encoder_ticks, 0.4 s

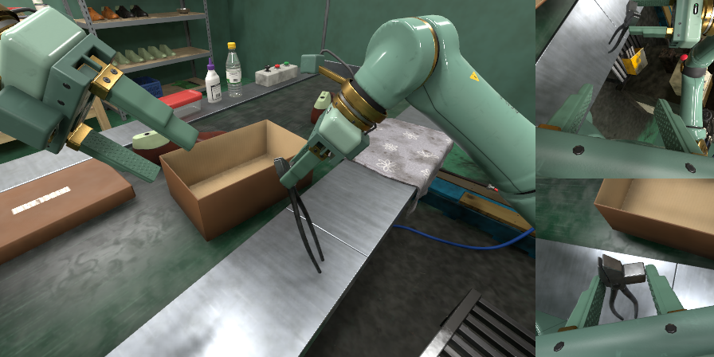R joints 100 29 -50 97 -126 109 -40, 625 -63 874, 13 55 -82, 93 -35 -10, 49. L joints 132 53 -77 115 147 -77 70, 517 90 975, 7 -72 -69, -32 -67 67, 74. Torso joints 74. Head -3 37. Camera 293 -4 1112, 79 -4 -61, -5 -100 0
3188,2381,1475,3146,613,3287,1592,49,3546,2651,1175,3352,3723,1170,2850,74,74,2015,2471

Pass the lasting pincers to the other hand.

3122,2382,1557,3153,668,3263,1560,39,3502,2652,1202,3360,3699,1218,2774,70,74,2015,2471
